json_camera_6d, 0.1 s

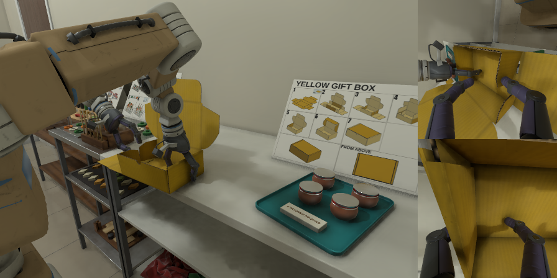R -80 107 786, 13 86 50, -81 -20 55, 63, tips 0 -40 146, 0 40 146. L -245 23 830, 66 74 -16, -53 61 59, 50, tips 0 34 146, 0 -33 146. Base. Camera 1178, -3 -94 -33
{"right": {"position": [-0.080, 0.107, 0.786], "rotation": [-0.572, 0.475, -0.668, -0.810, -0.200, 0.552], "gripper": 0.063, "thumb": [0.000, -0.040, 0.146], "index": [0.000, 0.040, 0.146]}, "left": {"position": [-0.245, 0.023, 0.830], "rotation": [-0.536, 0.303, -0.788, -0.530, 0.606, 0.593], "gripper": 0.050, "thumb": [0.000, 0.034, 0.146], "index": [0.000, -0.033, 0.146]}, "base": [0.000, 0.000, 0.000]}

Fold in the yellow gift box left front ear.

{"right": {"position": [-0.080, 0.118, 0.789], "rotation": [-0.573, 0.472, -0.670, -0.805, -0.172, 0.567], "gripper": 0.075, "thumb": [0.000, -0.039, 0.146], "index": [0.000, 0.053, 0.148]}, "left": {"position": [-0.225, 0.038, 0.796], "rotation": [-0.587, 0.295, -0.754, -0.538, 0.554, 0.636], "gripper": 0.050, "thumb": [0.000, 0.033, 0.146], "index": [0.000, -0.033, 0.146]}, "base": [0.000, 0.000, 0.000]}
